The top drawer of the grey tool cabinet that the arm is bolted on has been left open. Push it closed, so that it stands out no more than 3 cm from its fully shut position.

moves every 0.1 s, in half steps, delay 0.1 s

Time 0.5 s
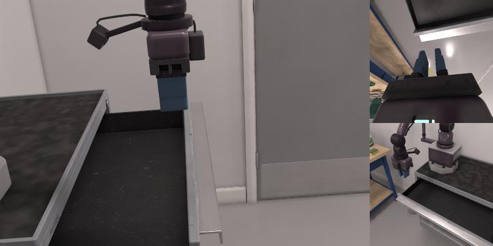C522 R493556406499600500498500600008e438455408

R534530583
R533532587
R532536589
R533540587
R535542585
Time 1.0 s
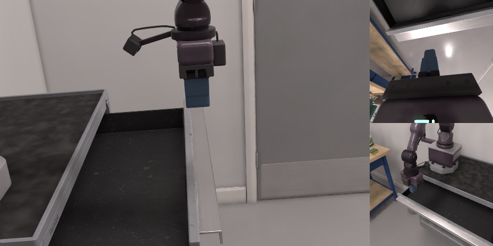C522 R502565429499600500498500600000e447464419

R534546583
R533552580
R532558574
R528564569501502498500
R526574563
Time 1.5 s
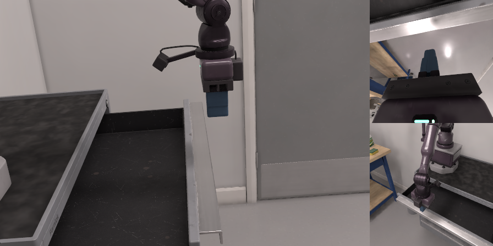C522 R511579450499600500499500600000e455481431

R522582553
R518582538
R512576525
R506564513
R502548504
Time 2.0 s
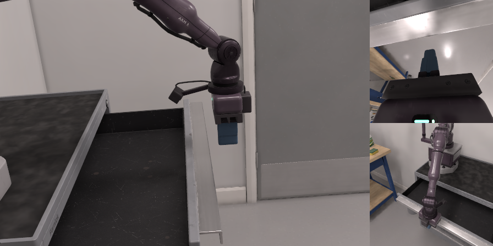C522 R515600462499600500499500600000e460505439

R502528501
R503512499
hold
hold
R498500499
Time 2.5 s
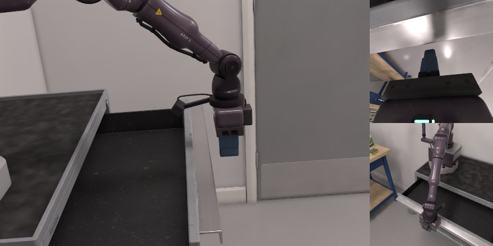C522 R516605462500600500499500600000e460512439

R488502499
R476502501500498500500
R466502501499498502500
R458502498
R448502499500500507500
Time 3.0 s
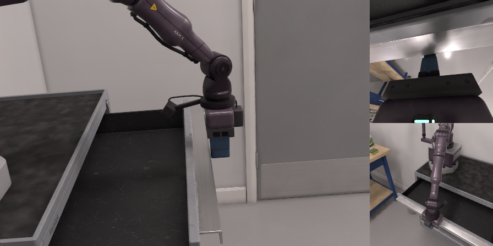C522 R510605462499600500499500600000e459507440

R431502500500500514500
R419504499499500519500
R412504499500500522500
R409504500499500526500
R411506501499500526500
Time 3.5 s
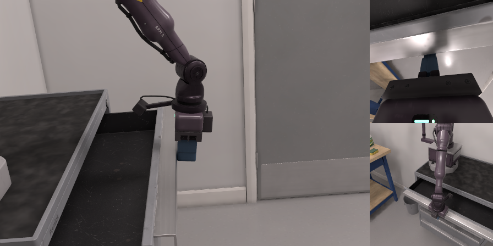C522 R491606462485599500499500600000e458499441

R411504501499500523500
R411504501500500522500
R418502501501500517500
R429502498499500512500
R442500497
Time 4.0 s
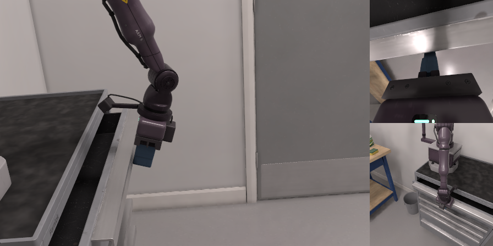C522 R468607461467594500499500600000e457495441

R451500498
R462500499
R471500500
R486500500
hold
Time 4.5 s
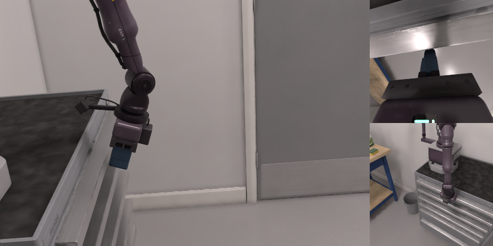C522 R457607461465594500499500600000e455491442

hold
R522496500
R540486500500500500540
R553466499500500500540
R555446500500500500540
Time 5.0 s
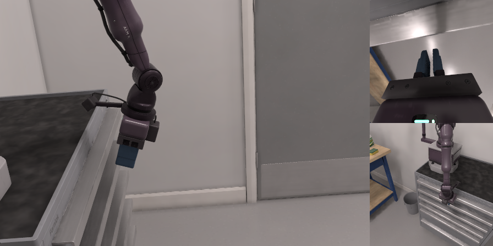C522 R462605461465594499498500600021e455491442

R548426500500500500540
R536416500500500500540
R526416501500500500523
R521424502
R513442502
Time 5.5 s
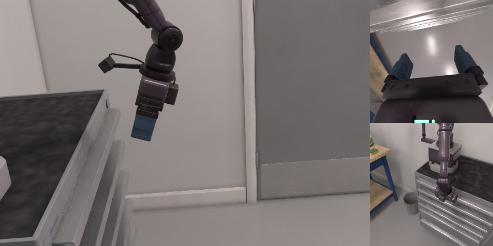C522 R473584461465594500499500600094e452480437

R507458500
R502478501
hold
hold
hold
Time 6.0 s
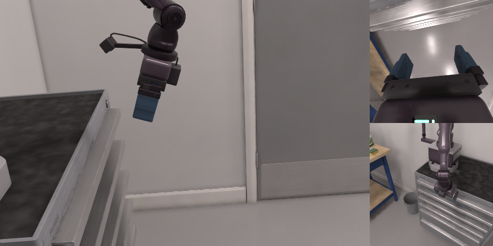C522 R474577462465594500499500600094e450474436

hold
hold
hold
hold
hold
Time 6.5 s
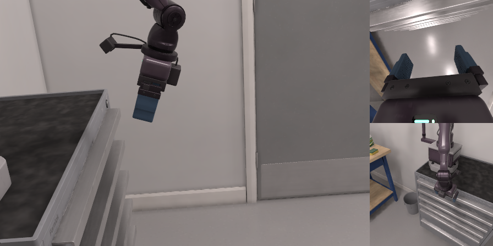C522 R474577462465594500499500600094e450474436

hold
hold
hold
hold
hold
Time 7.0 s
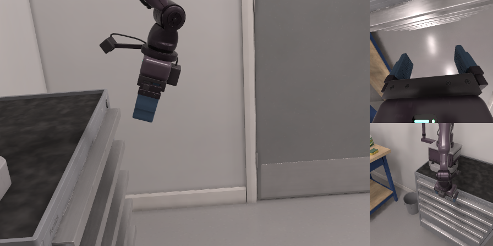C522 R474577462465594500499500600094e450474436

hold
hold
hold
hold
hold
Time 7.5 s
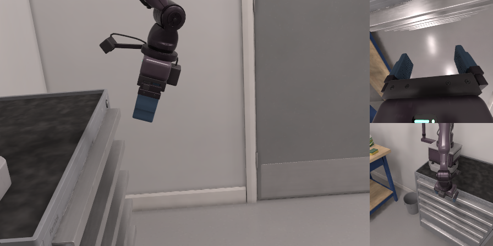C522 R474577462465594500499500600094e450474436

done
